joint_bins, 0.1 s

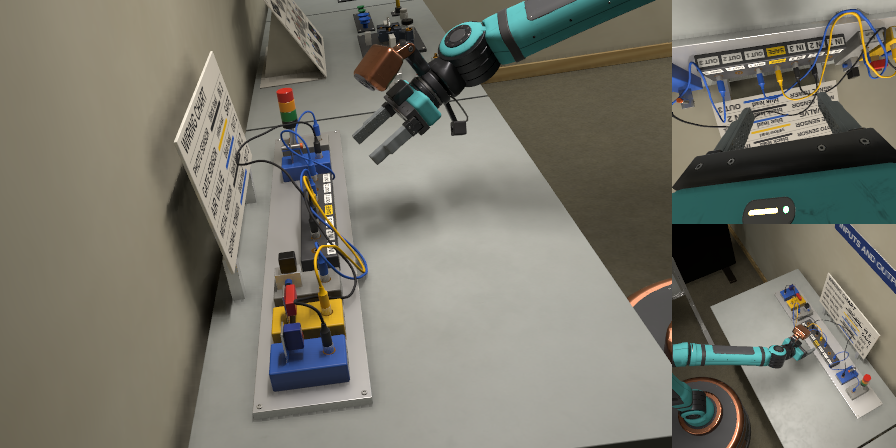R joints 37 -9 121 66 30 -80, 633 -306 147, 85 -7 -52, 9 100 2, 89. Camera 1005 703 627, -24 -83 -50, -93 35 -14

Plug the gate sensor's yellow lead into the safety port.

129 125 125 109 133 147 228
